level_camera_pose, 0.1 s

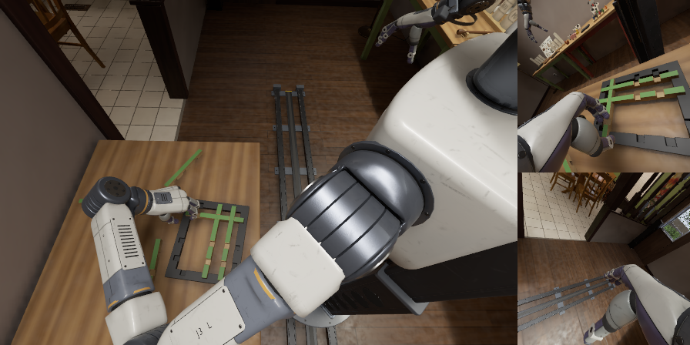R 456 454 741, 0 100 0, -64 0 77, 96, tips 15 -12 123, 21 106 124, 4 106 125, -13 107 122, -28 104 102. L -194 659 241, 4 100 1, -92 4 -40, 30, tips 15 -24 125, 23 -69 125, 6 -70 125, -10 -39 64, -21 -39 59. Base. Camera 733, 3 86 51, 100 -3 0
R614614435500600500436500577096t500500500i500500500m500500500r500500500l500500500 L451665310504600501408504460030t500500500i500500500m500500500r500500500l500500500 B500500500

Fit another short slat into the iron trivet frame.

L437664314502600501421502439030r500500502l500500501
